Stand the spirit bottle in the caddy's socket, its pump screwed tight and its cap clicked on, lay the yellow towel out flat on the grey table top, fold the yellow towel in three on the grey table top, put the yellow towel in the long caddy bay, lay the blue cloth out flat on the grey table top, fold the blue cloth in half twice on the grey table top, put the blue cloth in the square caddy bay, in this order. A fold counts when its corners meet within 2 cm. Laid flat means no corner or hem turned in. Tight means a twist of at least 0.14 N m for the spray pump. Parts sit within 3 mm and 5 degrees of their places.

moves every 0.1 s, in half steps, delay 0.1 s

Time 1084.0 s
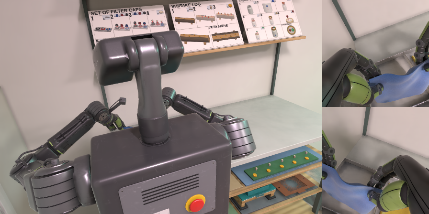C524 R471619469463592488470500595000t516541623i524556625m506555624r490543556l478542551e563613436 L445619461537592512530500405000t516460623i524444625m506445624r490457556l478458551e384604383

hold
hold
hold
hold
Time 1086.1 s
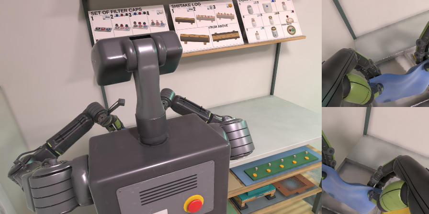C524 R471621469463592487470501595000t516541623i524556625m506555624r490543556l478542551e562614436 L445621460537592511530499405000t516460623i524444625m506445624r490457556l478458551e382605382

R499526499496502499500 L497524500496502499500
R500528500496502499500 L497526500496502499500
R499528499496500499500 L497528500496500499500
R499526501496500499500 L496528501496500499500
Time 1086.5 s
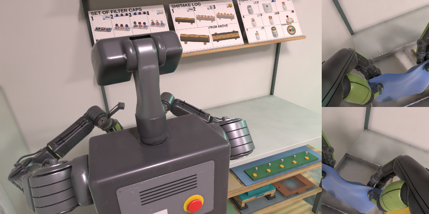C524 R470627469464592485471505596000t516541623i524556625m506555624r490543556l478542551e562616434 L444627461538592507529496404000t516460623i524444625m506445624r490457556l478458551e382607381

R500526503494502497500 L499528501494502497500
R501528504492502497500 L499528504492500497500
R498528507492500497500 L497526508492500497500
R498526513492500497500 L494524511492500497500
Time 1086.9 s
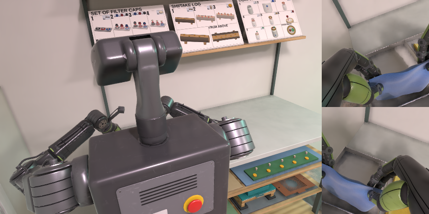C524 R470633470466592480472510595000t516541623i524556625m506555624r490543556l478542551e561618433 L444634462540592502529490405000t516460623i524444625m506445624r490457556l478458551e383609381

R497520517493500498500 L494522514493500498500
R494516517494500500500 L494518517494500500500
R494514517496500499500 L495514518496500499500
R494512520 L495510518
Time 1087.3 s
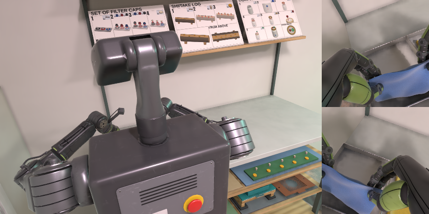C524 R469638473467591475471516595000t516541623i524556625m506555624r490543556l478542551e559619433 L442638465541591497528485405000t516460623i524444625m506445624r490457556l478458551e385610382

R494506517499500499500 L494506517497500500500
R497502511 L496502513
R499500504
R500498500
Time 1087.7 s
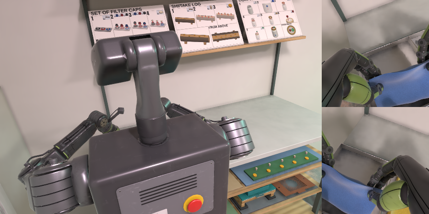C524 R468640477468591474471517594000t516541623i524556625m506555624r490543556l478542551e556618434 L441640469542591496528483406000t516460623i524444625m506445624r490457556l478458551e387610384

hold
hold
hold
L500498500
R501498501 L499498501
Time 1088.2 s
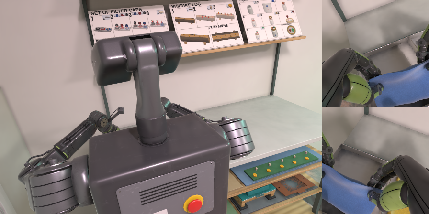C524 R468640477468591474472517594000t516541623i524556625m506555624r490543556l478542551e556618434 L441640469542591496528483406000t516460623i524444625m506445624r490457556l478458551e387610384

R498498507 L498496507
R497500511501500501500 L496498513503500500500
R496500515 L494500517
R495502518503500500500 L493502518503500500500
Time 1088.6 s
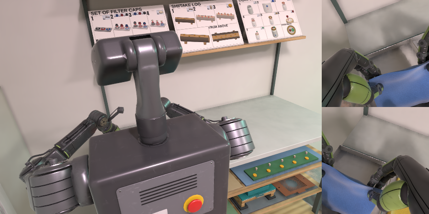C524 R468640479467591474471517594000t516541623i524556625m506555625r490543556l478542551e556618435 L440640471542591497528484405000t516460623i524444625m506445624r490457556l478458551e387610385

R494502520504500501500 L494502520504500501500
R494504517 L494504517
R497504514 L496506513
R500502508 L498504507
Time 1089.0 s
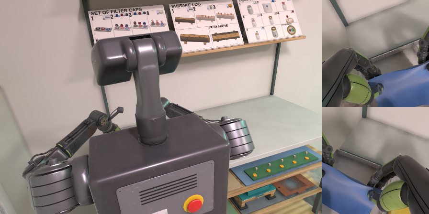C524 R466641484467591476471515595000t516541623i524556625m506555625r490543556l478542551e554618435 L439641476541591498528485405000t516460623i524444625m506445624r490457556l478458551e389610387

hold
L500498497501500501500
R500498497
hold
